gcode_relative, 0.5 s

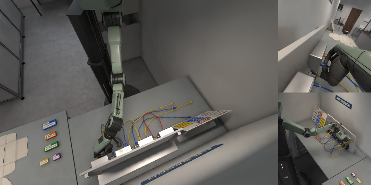R 88 -786 1046, 11 -34 -93, -91 -41 4, 0, tips 22 45 127, 26 70 131, 8 54 76, -14 52 67. Base. Camera 320 -830 1968, -5 48 -87, 100 7 -1

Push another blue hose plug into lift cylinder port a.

G91 G1 X0.0 Y0.0 Z0.0 A0.0 B0.0 C0.0 S3.4
M100 (thumb) -0.3 -6.0 1.6
M100 (index) -0.5 7.0 0.8
